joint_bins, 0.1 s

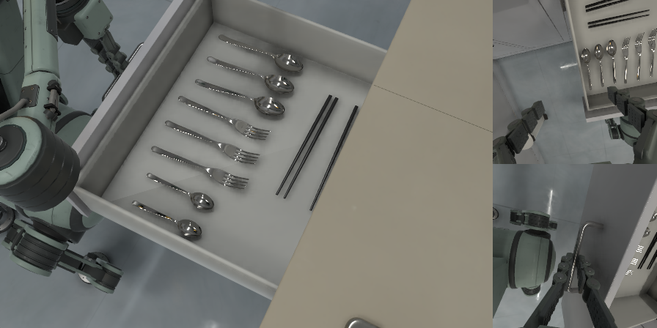R joints 105 -12 -86 118 -90 95 39, 279 148 714, 31 0 -95, 95 1 31, 9. L joints -13 121 27 99 121 -96 21, 458 406 865, 0 0 -100, 0 -100 0, 116. Torso joints 131. Camera 715 -213 1486, -18 35 -92, 90 44 -1

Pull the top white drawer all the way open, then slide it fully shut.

128 132 125 125 123 127 121 0 128 128 128 128 128 128 128 255 128
